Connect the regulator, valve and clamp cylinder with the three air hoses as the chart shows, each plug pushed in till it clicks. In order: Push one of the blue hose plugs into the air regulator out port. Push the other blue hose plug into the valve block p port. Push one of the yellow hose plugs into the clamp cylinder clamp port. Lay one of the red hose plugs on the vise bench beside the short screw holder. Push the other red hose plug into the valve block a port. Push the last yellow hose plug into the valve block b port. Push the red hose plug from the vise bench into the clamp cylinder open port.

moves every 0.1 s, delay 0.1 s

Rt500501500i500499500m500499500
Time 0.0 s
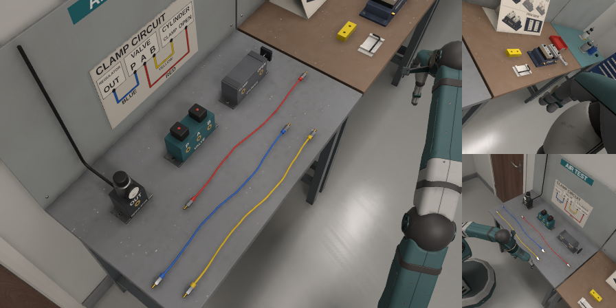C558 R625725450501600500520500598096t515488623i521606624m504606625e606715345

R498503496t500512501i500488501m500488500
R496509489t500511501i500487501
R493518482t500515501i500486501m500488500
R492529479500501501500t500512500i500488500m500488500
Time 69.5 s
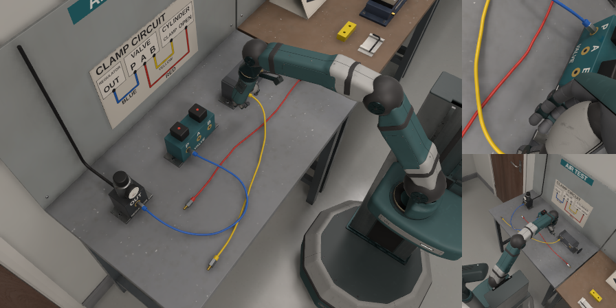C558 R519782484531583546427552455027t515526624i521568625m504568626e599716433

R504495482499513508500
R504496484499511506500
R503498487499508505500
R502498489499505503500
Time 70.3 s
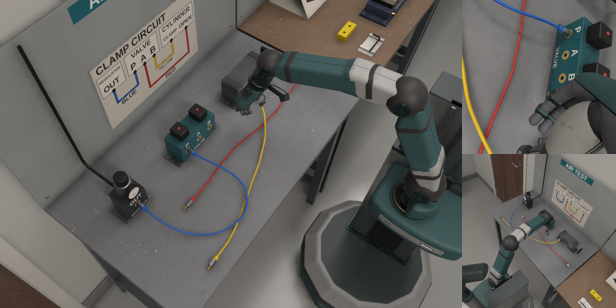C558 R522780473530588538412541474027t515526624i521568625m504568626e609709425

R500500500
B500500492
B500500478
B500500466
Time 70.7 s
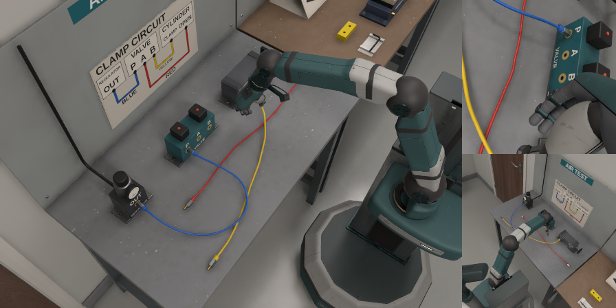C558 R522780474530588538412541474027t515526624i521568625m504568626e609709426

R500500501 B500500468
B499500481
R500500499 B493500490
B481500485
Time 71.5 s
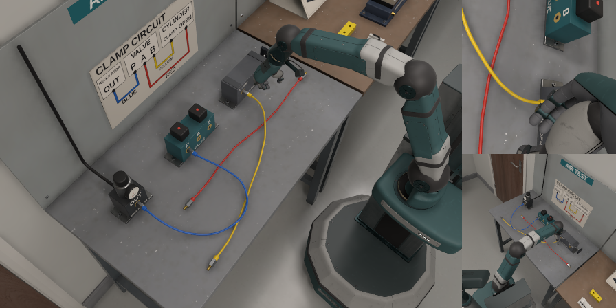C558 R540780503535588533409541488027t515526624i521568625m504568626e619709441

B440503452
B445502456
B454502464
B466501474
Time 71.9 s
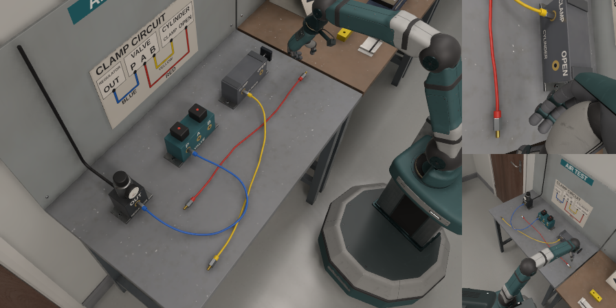C558 R570779535539588527409541501027t515526624i521568625m504568626e639709463

B482500486
R498500498
hold
hold
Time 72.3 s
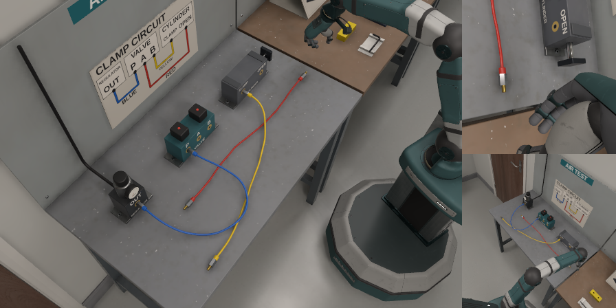C558 R581780544540588526409541505027t515526624i521568625m504568626e648709470

R501500501
hold
hold
hold
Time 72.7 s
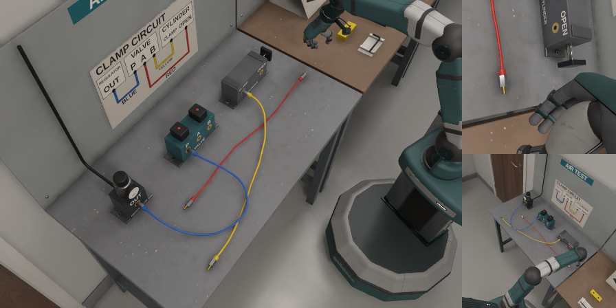C558 R581780544540588526409541505027t515526624i521568625m504568626e648709470

R498502498500504502500
R496506496501508505500
R493509495501512508500
R492510493501515510500
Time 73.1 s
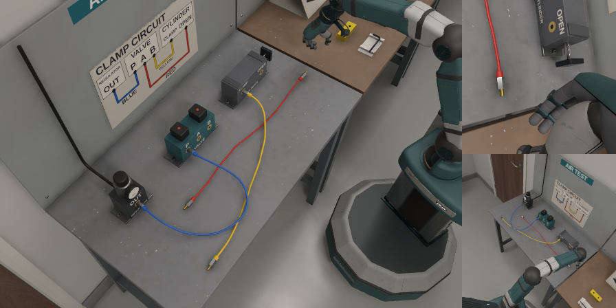C558 R580781544538589523408536512027t515526624i521568625m504568626e649708469

R491511492500516511500
R491512492500516512500
R491512492500516512500
R491513492499515512500
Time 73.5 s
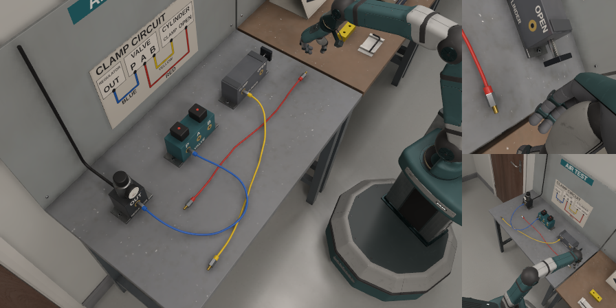C558 R577786541529594516408523531027t515526624i521568625m504568626e650707466

R490512492499515513500
R490512491498514513500
R492510491498512511500
R493509493498509509500
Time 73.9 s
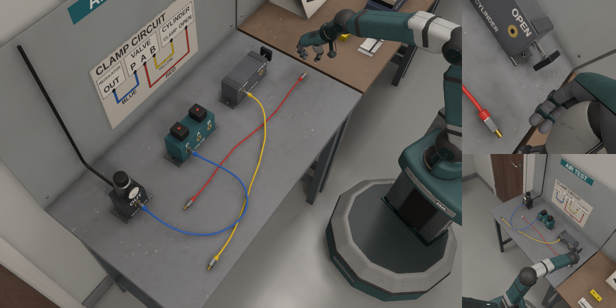C558 R572791537513599509415507552027t515526624i521568625m504568626e652706464

R494507495499506507500
R494505496499504505500
R497502497
hold
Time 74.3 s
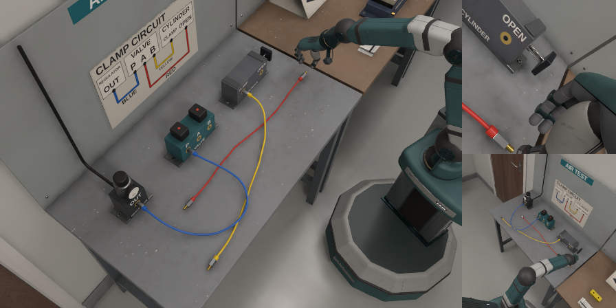C558 R570794535505600507419501559027t515526624i521568625m504568626e652706463

hold
hold
R498506497
R496513494500499501500
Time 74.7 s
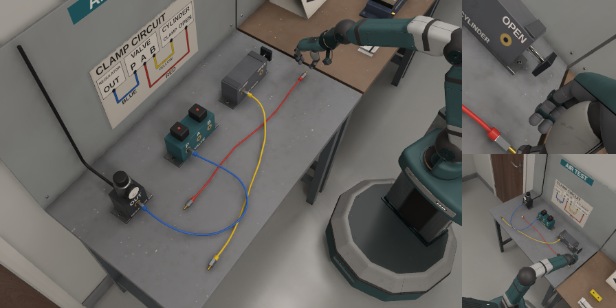C558 R569794535505600506419500559027t515526624i521568625m504568626e652705463

R494521492
R494526492500498500500
R496524495
R499518498
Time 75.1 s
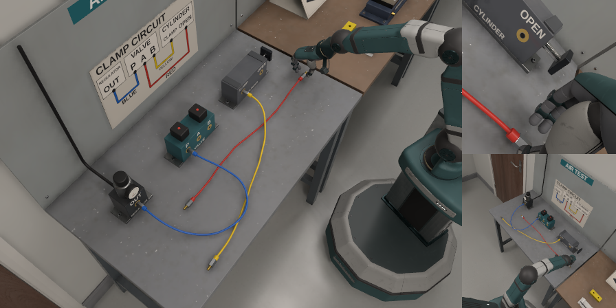C558 R567803532504600506418500557027t515526624i521568625m504568626e649707464

R500512499
R500508500
hold
hold
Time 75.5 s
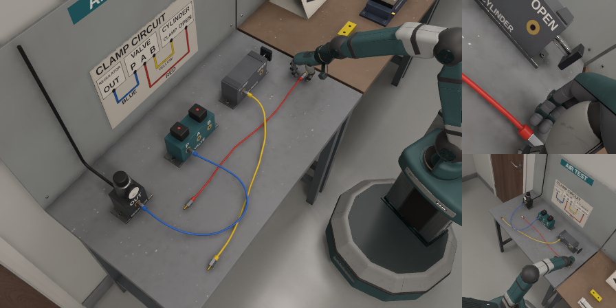C558 R567807531504600507418500557027t515526624i521567625m504568626e647708466

Rt500504500i500496500m500494499
hold
Ri500495500m500494500
Rt500504500i500494500m500496500
Ri500494499m500496500
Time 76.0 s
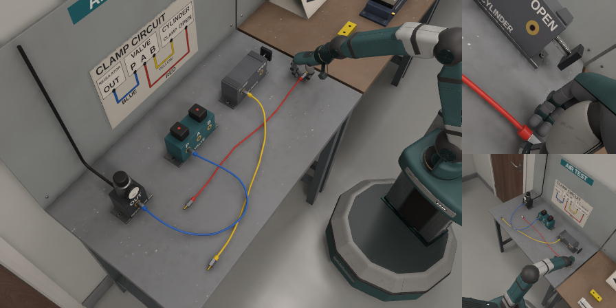C558 R567807531504600507418499557019t515529624i521565626m504562625e647708466

Rt500503500i500493499m500495500
Rt500499500i500493499m500498500
Rm501501500
Rt500503499i500499499m501498499
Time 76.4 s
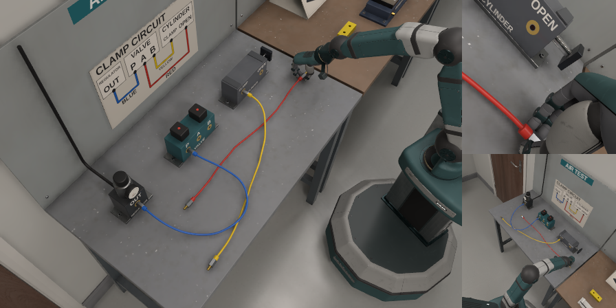C558 R567807531504600507418499557014t515530624i521560625m504559626e647708466

Rt501512497i500495498m501496499
Rt502520494i500490496m500493497
Rt502521493i500488496m500492497
hold
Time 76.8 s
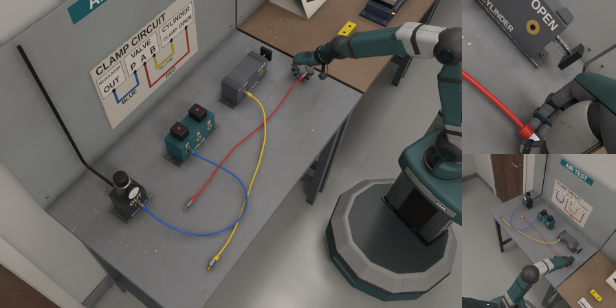C558 R567808531504600506418500557011t516533624i521559625m504559625e647708466

Ri499488496
hold
hold
R502495502
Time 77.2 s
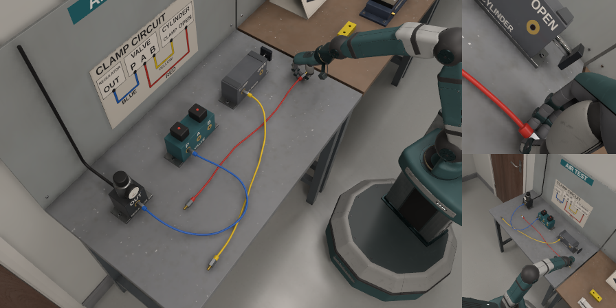C558 R567808531504600506418500557010t516533624i521559625m504559625e647708466

R503488505500501500500
R507484514500503500500
R511486522500505500500
R516492531500507500500
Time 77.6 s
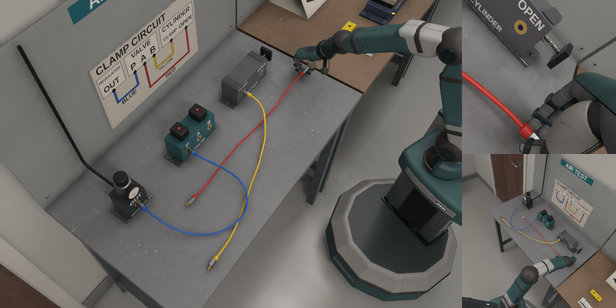C558 R569803536504600506420500560010t516533624i521559625m504559625e649707466

R520497537500508500500
R521499540500508500500
R521499540501508500500
R522499540501507500500
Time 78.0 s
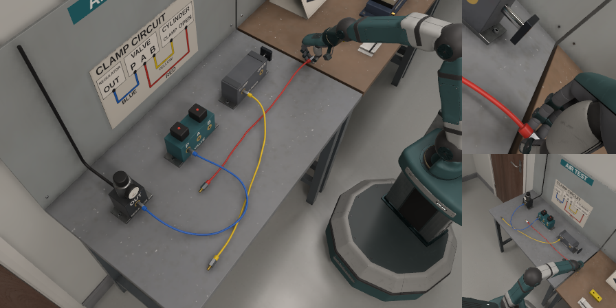C558 R577802552505600506428500569010t516533624i521559625m504559625e649709472

R522500540501507499500t501518493i499488495m500492496
R522502540500507499500
R521505538500507500500
R517509529501505500500
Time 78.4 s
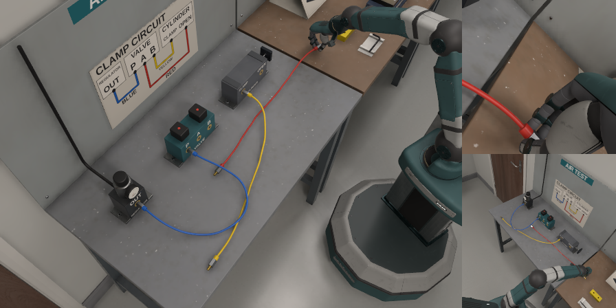C558 R586803568506600505435501576010t516533624i521558625m504558625e649713479

R512512520501503500500
R507512511500502500500
R504508507
R502504503
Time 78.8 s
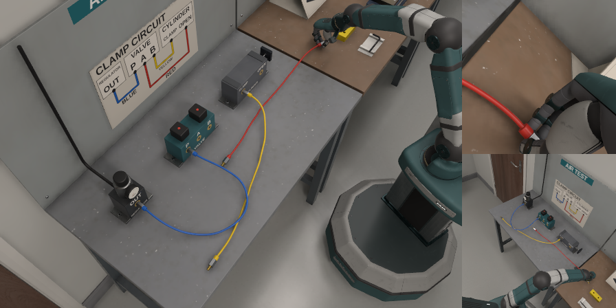C558 R589807573507600505438501578010t516533624i521558625m504558625e649715483

R501501501501500500500
R501500500
hold
Rt500514496i500491497m501494498
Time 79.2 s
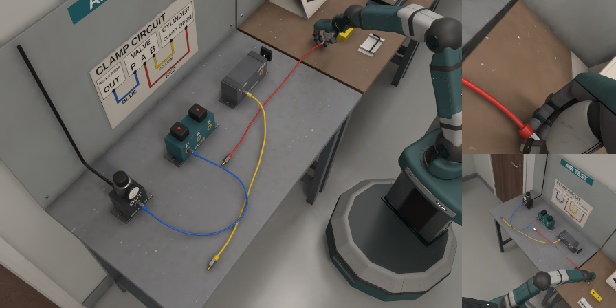C558 R589807574507600505438500578010t516533624i521558625m504558625e648715484

Rt500505499i500497499m500498499
Rt500499500i500501500m500501500
Rt500497500i500503500m500503500
Rt500496500i500505500m500505500
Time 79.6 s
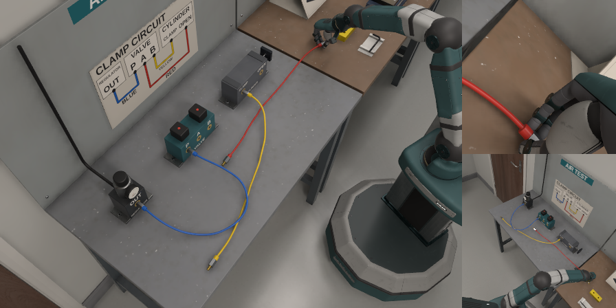C558 R589807574507600505438500578014t515531624i521560625m504560625e649715484

Rt500494500i500508500m500509500
Rt500496500m500507500
hold
R500498500
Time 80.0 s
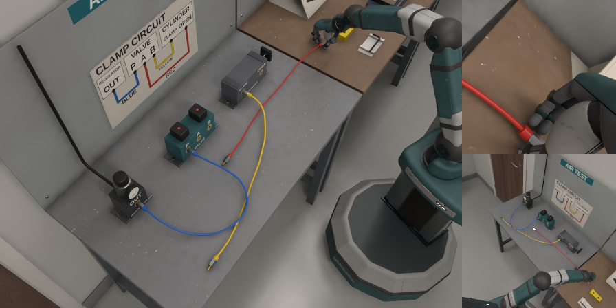C558 R589807574507600505438500578027t515526624i521567625m504568625e649715484

R501489498
R502477496
R501464494499502501500
R499455492498503503500
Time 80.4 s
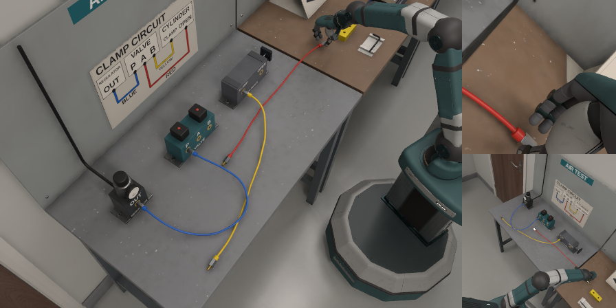C558 R590801573506600505438500578027t515526624i521568625m504568625e650714482

R494453487498504503500
R491458481497503504500
R489470477497502503500
R488482476498500503500
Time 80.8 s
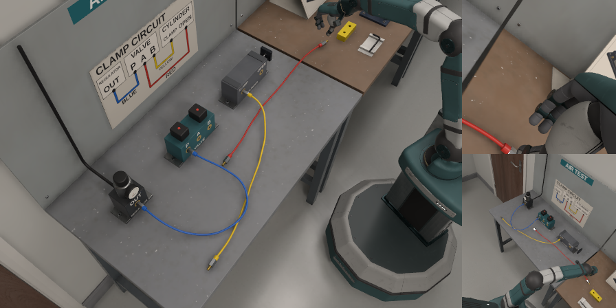C558 R587783566501600502442499581027t515526624i521568625m504568625e653709474

R489492480
R492496486499499501500
R496499493
R498500497
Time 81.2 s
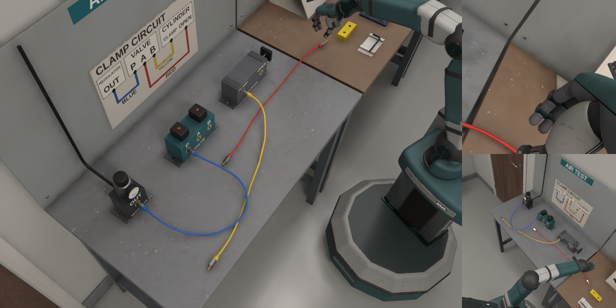C558 R583779559499600500441499581027t515526624i521568625m504568625e655706469

hold
hold
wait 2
B503500503
B511500510
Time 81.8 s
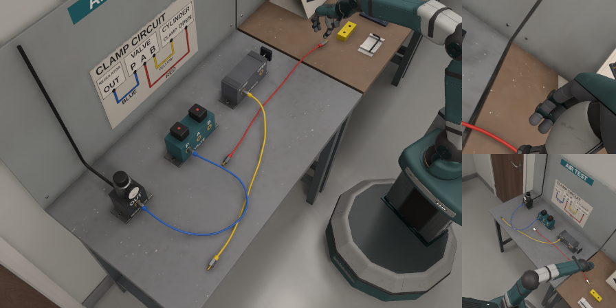C558 R583780559499600500441499581027t515526624i521568625m504568625e655706469

B524500521
B537501533
B548502545
R499500499 B556503551
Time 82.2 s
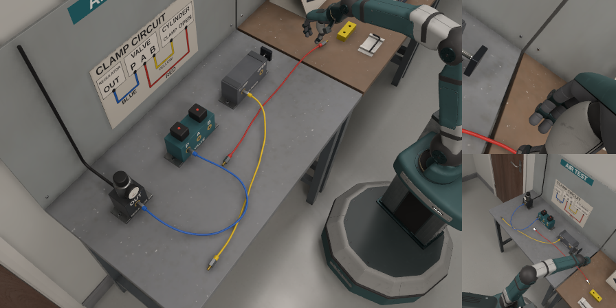C558 R571780549499600500438499578027t515526624i521568625m504568625e647706462

B562504555
B566504558
R500499499 B567504557
B566504555
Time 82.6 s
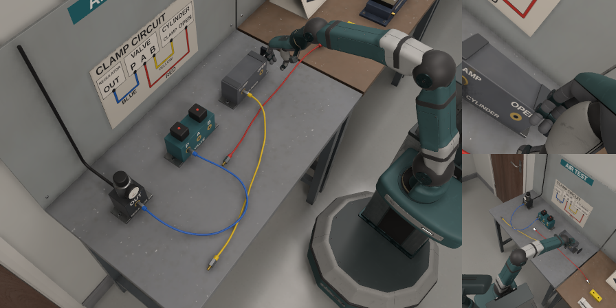C558 R533780510499600500425499566027t515526624i521568625m504568625e621706434

B562504552
B554503545
R501500501 B545503536
B534502527
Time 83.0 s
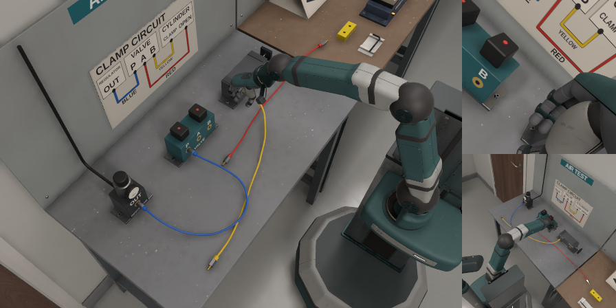C558 R509779476499600500417499556027t515526624i521568625m504568625e608706416

B521501515
R501500502
hold
hold
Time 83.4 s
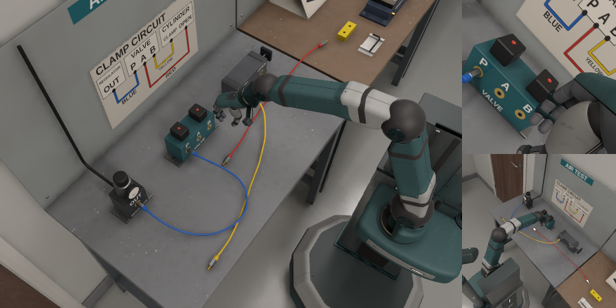C558 R501780461499600500414499551027t515526624i521568625m504568625e602706406

hold
hold
hold
R501507494499501501500
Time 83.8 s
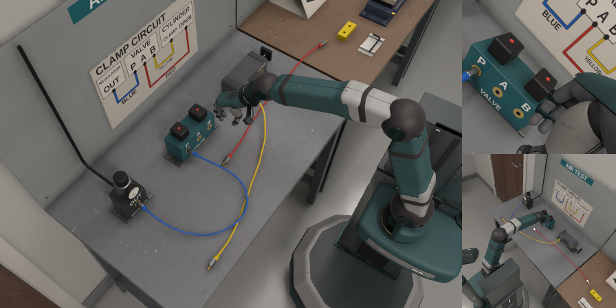C558 R501780461499600500414499551027t515526624i521568625m504568625e602706406

R501514487498502501500
R502522480497502502500
R502526477496502502500
R502525477496502502500
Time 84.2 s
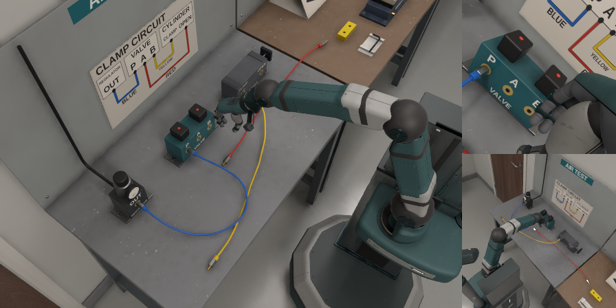C558 R501785457497600497415499553027t515526624i521568625m504568625e603706405

R501520481497502501500
R501513485498501501500
R501507490
R500503494499500500500
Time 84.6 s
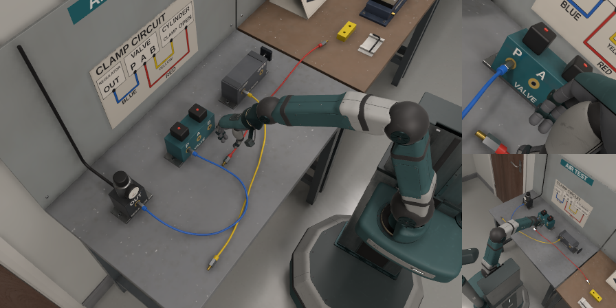C558 R502793449495600493416500555027t515526624i521568625m504568625e603706404

hold
R500500500
hold
R500501500
R499506497
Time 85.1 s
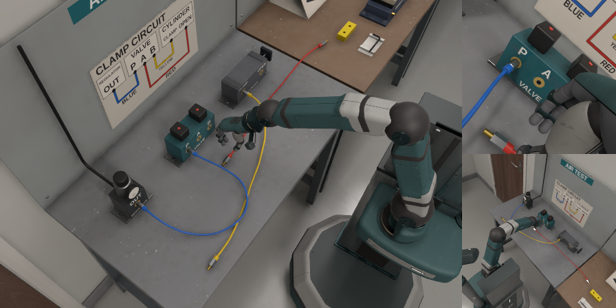C558 R502794447495600492416500555027t515526624i521568625m504568625e603706403

R498513495500499500500
R496521492500498500500
R495526492500498500500
R497523494
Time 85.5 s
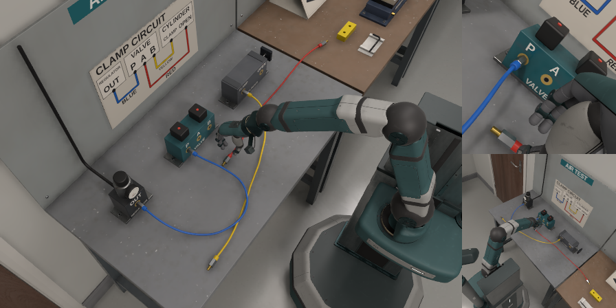C558 R501799445495600492416500554027t515526624i521568625m504568625e601706404

R499517497500499500500
R499511498
R499508499
hold
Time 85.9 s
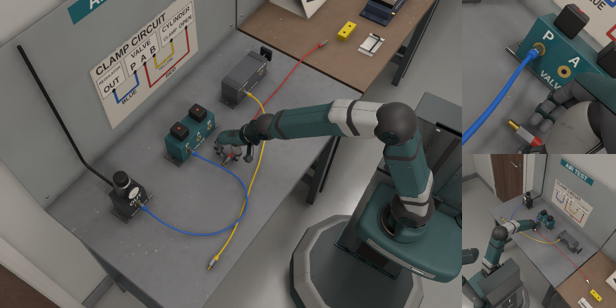C558 R500807444495600492415500552027t515526624i521568625m504568625e597708405

hold
R501501499500500500500
hold
Rt500504500i500496500m500496500
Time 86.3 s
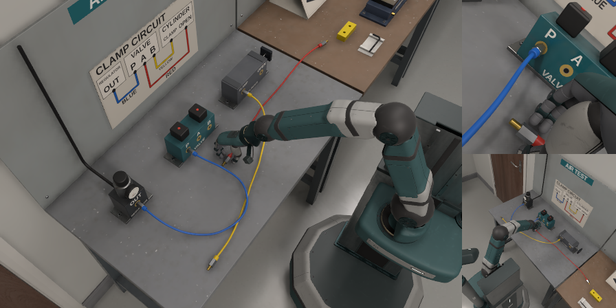C558 R500807444495600492415500552027t515526624i521568625m504568625e597708405

R500501500
hold
Rt500503500i500496500m500495500
Rt500503500
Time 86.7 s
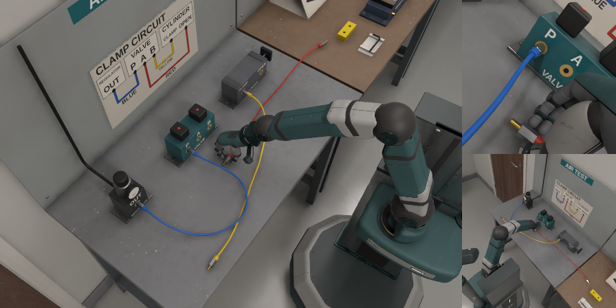C558 R500807444495600492415500552019t515530624i521564625m504565625e597708405

Ri500496500m500496500
Rt500503500i500496500m500495500
Rt500499500i501500500
Ri500501500m500495500
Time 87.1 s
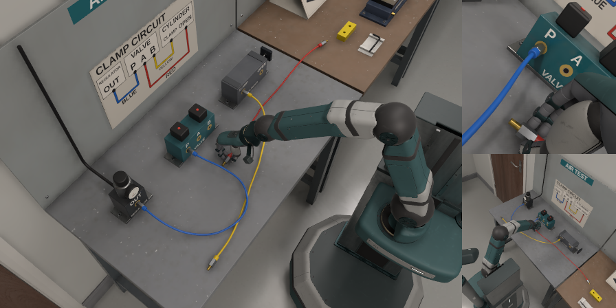C558 R500807444495600492415500552014t516531624i521561625m504561625e597708405

Rm500495500
Rm500495500
Rt500503500i500498500m500499500
Rt501511497i500493498m501498498
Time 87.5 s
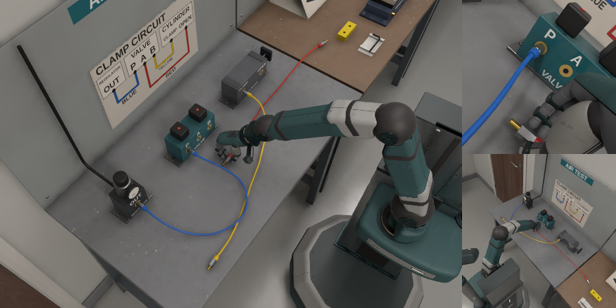C558 R500807444495600492415500552015t516530624i521562625m504557626e597708405

Rt501519494i500488496m501496497
Rt501520493i499488495m501494497
Rm500493497
Ri499488496
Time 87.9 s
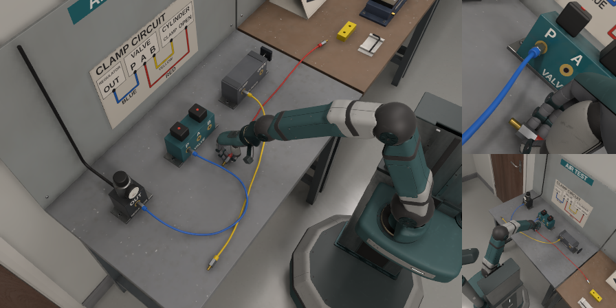C558 R500808444495600492415500552011t516533624i521559625m504558625e597708405

hold
hold
R500491500499502500500
R500483500497504500500
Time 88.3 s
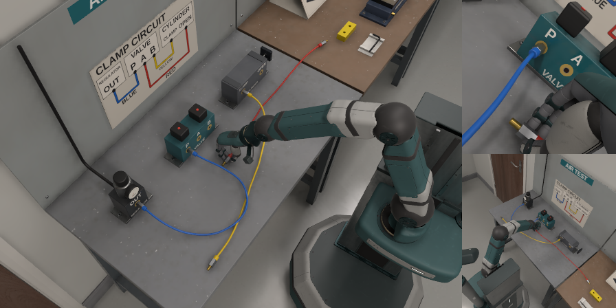C558 R500807444495600492415500553010t515533624i521559625m504558625e597708405

R499480501494508499500
R499484502490512499500
R499489502489515498500
R500491502489515498500
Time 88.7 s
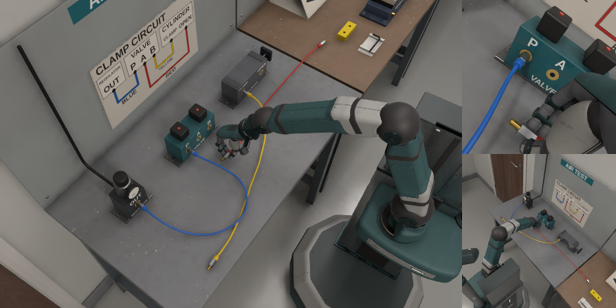C558 R500800444495598482423507563010t515533624i521559625m504558625e599707404

R500492502489515498500
R500493502490515498500
R500494502490515498500
R499494502490516498500
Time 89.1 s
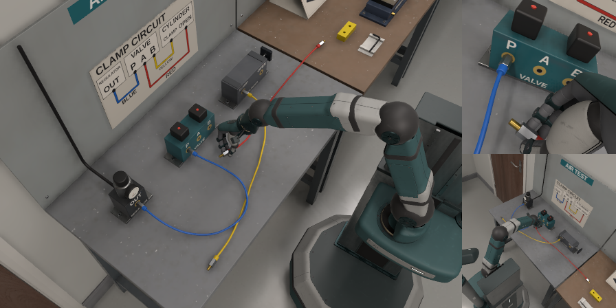C558 R500797444492595469438520576010t515533624i521559625m504558625e598708405

R499495502491516498500
R500495502491516498500
R500495502491516497500
R499495502491516497500
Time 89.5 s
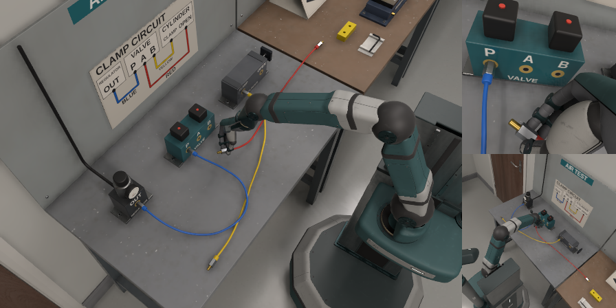C558 R499794444485589457461534585010t515533624i521559625m504558625e596709406

R498496502492516497500
R498496501492516497500
R497497501492516497500t503519494
R497497502493516497500
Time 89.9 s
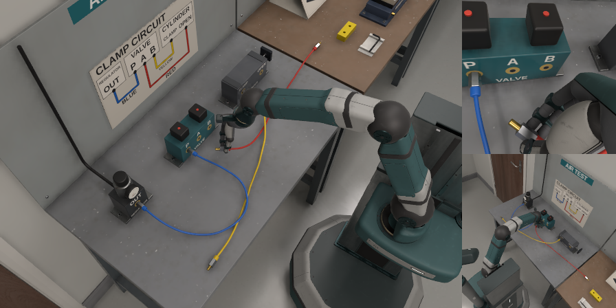C558 R498793444478585451483546587010t515533624i521559625m504558625e594710408

R496499502493516496500
R496500502493517496500
R495501502493517496500
R495502502494517496500
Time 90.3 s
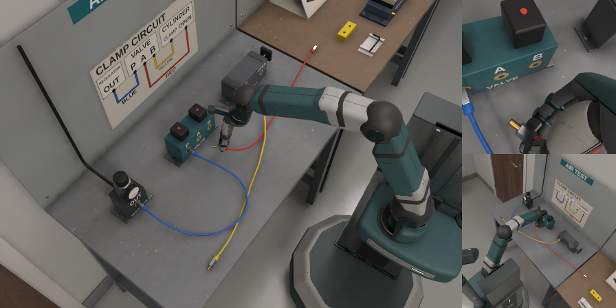C558 R496792445472581449503554584010t515533624i521559625m504558625e591712409

R496504501494517496500
R496506501494517495500
R497506501495517495500
R497507501495517495500
